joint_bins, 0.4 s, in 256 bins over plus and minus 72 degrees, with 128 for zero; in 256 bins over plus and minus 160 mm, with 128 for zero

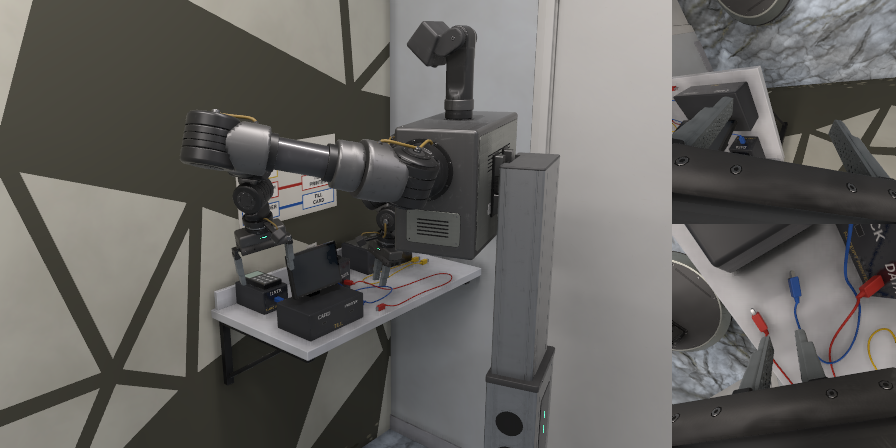R joints 79 38 -119 131 -72 -42 -56, 368 -274 91, 21 -6 -98, 83 -51 21, 26. L joints 110 42 -118 126 -56 3 134, 444 213 266, 5 -24 -97, 63 76 -15, 110. Torso joints 894. Base. Camera -385 1411 784, 45 -85 -27, -89 -46 -3

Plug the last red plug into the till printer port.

121 117 118 128 128 113 121 60 128 128 128 128 128 128 129 255 127 128 128 128
